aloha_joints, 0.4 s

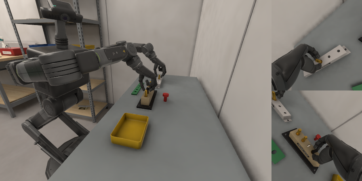R joints 111 14 -90 91 71 -70 57, 550 68 80, 0 0 -100, 90 43 0, 21, tips 15 29 124, 24 65 125, 7 65 126, -10 40 66, -21 39 60. L joints 133 72 -121 102 78 -59 39, 547 404 60, 0 -1 -100, -100 -10 0, 21, tips 15 -29 124, 24 -65 125, 6 -65 125, -10 -40 66, -21 -39 60. Torso joints 178. Base. Camera 726 -554 351, -33 85 -40, 93 36 0
[2.329, 1.255, -2.104, 1.781, 1.360, -1.036, 0.685, 0.22, 0.015, -0.029, 0.124, 0.024, -0.065, 0.125, 0.006, -0.065, 0.125, -0.010, -0.040, 0.066, -0.021, -0.039, 0.060, 1.935, 0.245, -1.573, 1.595, 1.231, -1.223, 0.990, 0.21, 0.015, 0.029, 0.124, 0.024, 0.065, 0.125, 0.007, 0.065, 0.126, -0.010, 0.040, 0.066, -0.021, 0.039, 0.060, 0.178, 0.000, 0.000, 0.000]

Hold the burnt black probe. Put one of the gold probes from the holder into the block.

[2.333, 1.256, -2.102, 1.781, 1.362, -1.040, 0.684, 0.11, 0.015, -0.034, 0.124, 0.024, -0.059, 0.126, 0.006, -0.060, 0.125, -0.010, -0.040, 0.065, -0.021, -0.039, 0.060, 1.957, 0.243, -1.592, 1.594, 1.249, -1.210, 0.996, 0.13, 0.015, 0.033, 0.124, 0.024, 0.061, 0.125, 0.007, 0.059, 0.125, -0.010, 0.040, 0.066, -0.021, 0.039, 0.059, 0.177, 0.000, 0.000, 0.000]
